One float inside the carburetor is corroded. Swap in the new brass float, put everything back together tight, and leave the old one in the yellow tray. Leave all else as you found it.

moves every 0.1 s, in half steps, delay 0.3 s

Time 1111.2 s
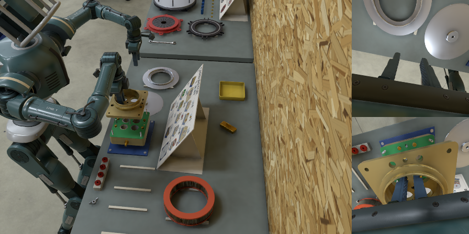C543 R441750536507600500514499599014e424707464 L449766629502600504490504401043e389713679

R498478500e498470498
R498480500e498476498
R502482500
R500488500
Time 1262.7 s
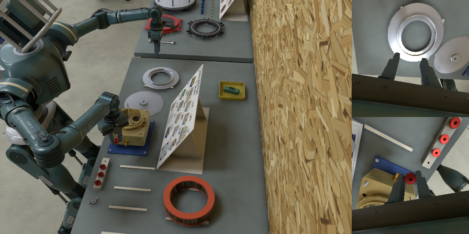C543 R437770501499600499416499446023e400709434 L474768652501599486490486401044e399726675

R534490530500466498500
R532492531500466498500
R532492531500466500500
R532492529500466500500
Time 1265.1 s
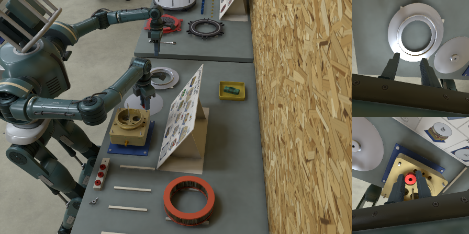C543 R463763545501600499555499417023e426708480 L474768652501599486490486401044e399726675

R500510514500490500500
R501508506500496500500
R500504500
hold
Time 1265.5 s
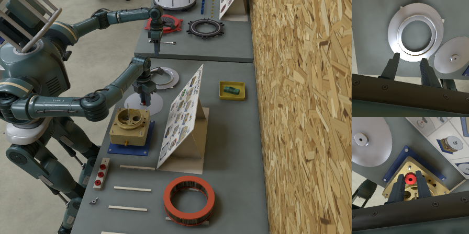C543 R462764551502600500568498427023e427709485 L474768652501599486490486401044e399726675

R500500500
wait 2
R500502500
R500504500
R500508500
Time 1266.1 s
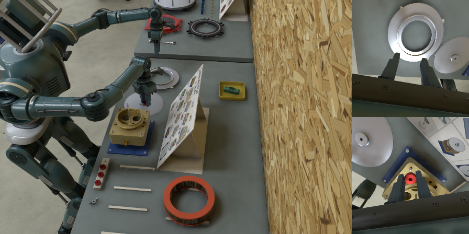C543 R463765552502600500569498427023e427710486 L474768652501599486490486401044e399726675

R498510500
R498512498
R500516498
R500518498
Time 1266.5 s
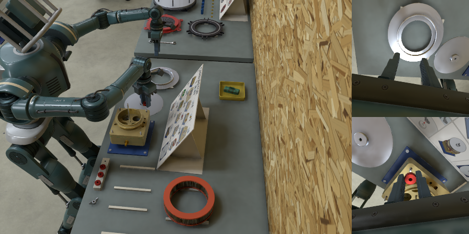C543 R463767552502600500569498427023e427710486 L474768652501599486490486401044e399726675

R500516500
R500514500
R500514500
R502512500
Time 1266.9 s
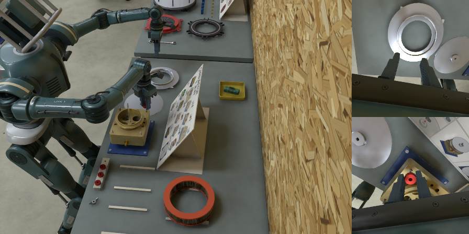C543 R462770551502600500569498427023e427712486 L474768652501599486490486401044e399726675

R502508500
R500506500
R500506500
R500508500
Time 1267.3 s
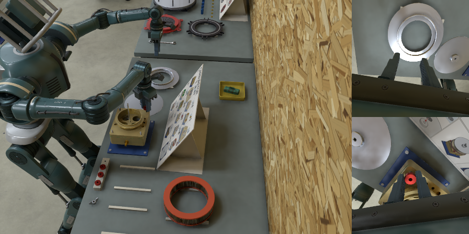C543 R463773551502600500569498427023e427713486 L474768652501599486490486401044e399726675

R498506500
R498506500
R500506500
hold
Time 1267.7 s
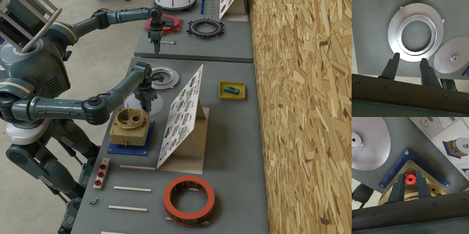C543 R463774551502600500569498427023e427714486 L474768652501599486490486401044e399726675

hold
R500500500
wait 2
R498502500
R498504500
hold
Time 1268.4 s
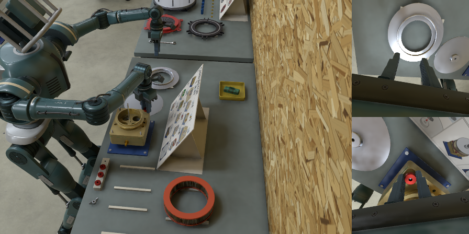C543 R463775551502600500569498427023e427714486 L474768652501599486490486401044e399726675

R498502500
hold
hold
R498500500500510502500
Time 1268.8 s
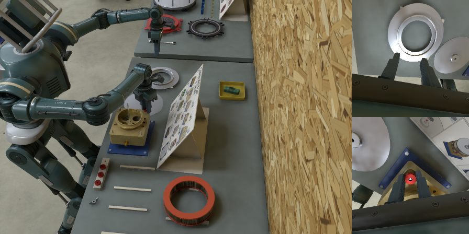C543 R463775552503600500569498427023e427715486 L474768652501599486490486401044e399726675

R498500500500524502500
R498500500500546502500
R498500500500568502500
R498502500500586500500
R498500500500598500500
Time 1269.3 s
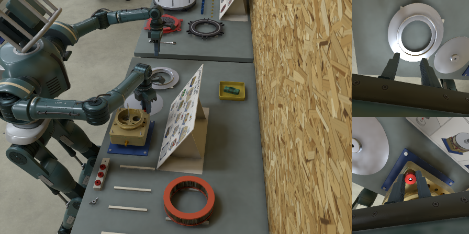C543 R463775552502600500558498419023e427715486 L474768652501599486490486401044e399726675

R498500500500602500500
R498500500500602500500
R498500500502602500500
R498500500502602500500
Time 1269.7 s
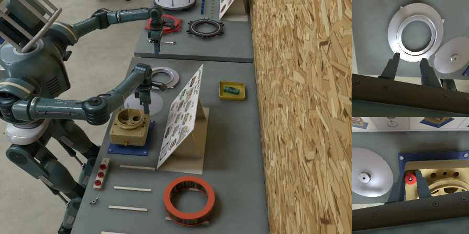C543 R462775552501600498494498400023e427715487 L474768652501599486490486401044e399726675

R498500502500602500500e500492500
R498500502500602500500
R498500502502602500500
R498500502502602500500
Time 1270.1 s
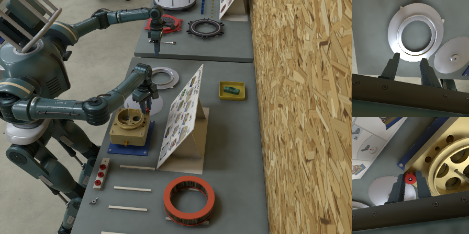C543 R463775553500600498425498433023e427715486 L474768652501599486490486401044e399726675

R498500502500602500500
R500500502500602500500
R500500502500604500500
R500500502500602498500
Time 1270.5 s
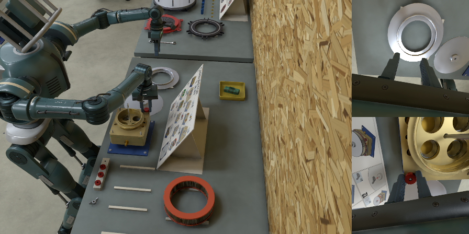C543 R463775553498600499400499505023e427714486 L474768652501599486490486401044e399726675

R500500502500602498500
R500500502500602500500
R500500502500604500500
R502500502500604498500
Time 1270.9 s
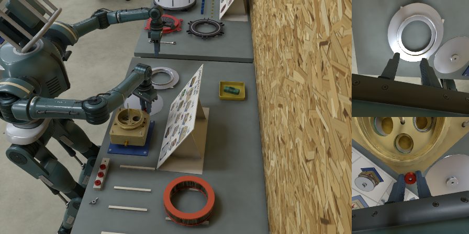C543 R464776553498600500433499574023e427714486 L474768652501599486490486401044e399726675

R502500502500602498500
R502500502500602500500
R502500500500602500500
R502500500500602500500
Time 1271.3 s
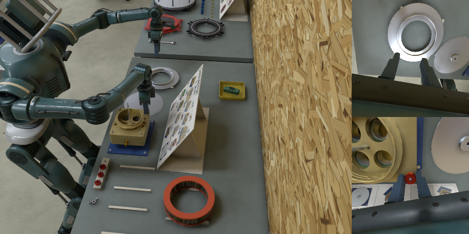C543 R464776552499600501506499600023e427713486 L474768652501599486490486401044e399726675

R502500500500602500500
R502500500500602500500
R502500500500592500500
R500500498500578500500e500490502
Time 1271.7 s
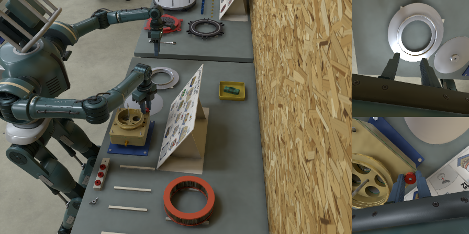C543 R464776552500600502574499567023e427713486 L474768652501599486490486401044e399726675

R500500498500556500500 Le502502500
R500500498498534500500
R500500498500516500500
hold
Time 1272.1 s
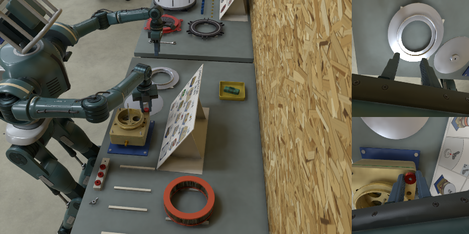C543 R463776551501600502600499508023e427712486 L474768652501599486490486401044e399727675

hold
R500500498498500500500
hold
R500500498500500500515
R500500498500500500509
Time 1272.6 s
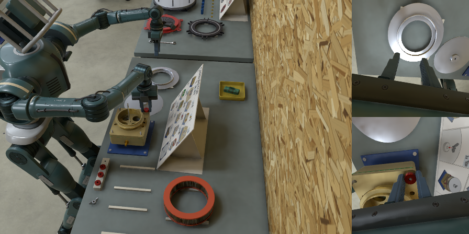C543 R463776551501600502600499497023e427711486 L474768652501599486490486401044e399726675

hold
hold
hold
hold
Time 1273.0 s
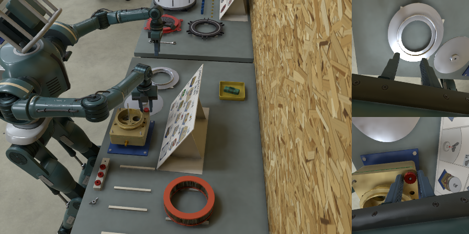C543 R463776551501600501600499497032e427711486 L474768652501599486490486401044e399726675

hold
R500500502
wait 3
R500500500500488500500
R500500500500474500500
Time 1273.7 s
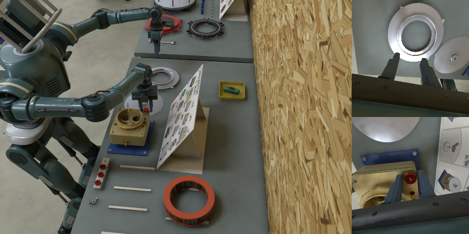C543 R463776551501600501600499497032e427711487 L474768652501599486490486401044e399726675

R500500500500454500500
R500500500500432500500
R500500500500414500500
R500500500500402500500
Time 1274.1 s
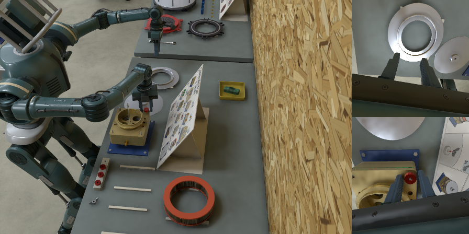C543 R463776551501600501599499511032e427711487 L474768652501599486490486401044e399726675

R500500500500398500500
R500500500500398500500
R500500500500398500500
R500500500500398500500
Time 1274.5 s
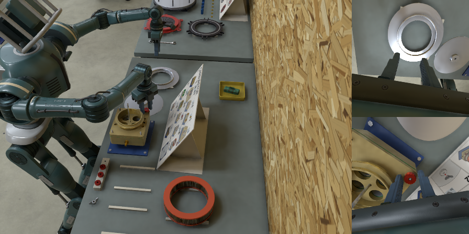C543 R464776552500600502570499571032e427712487 L474768652501599486490486401044e399726675

R500500500500398500500
R500500500500398500500
R500500500500398500500
R500500500500398500500
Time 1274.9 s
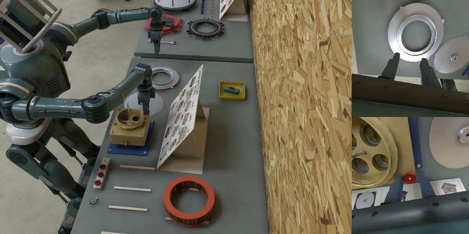C543 R464776552499600501499499600032e427713487 L474768652501599486490486401044e399726675

R500500500500398500500
R500500500500398500500
R500500500500398500500
R500500500500396500500
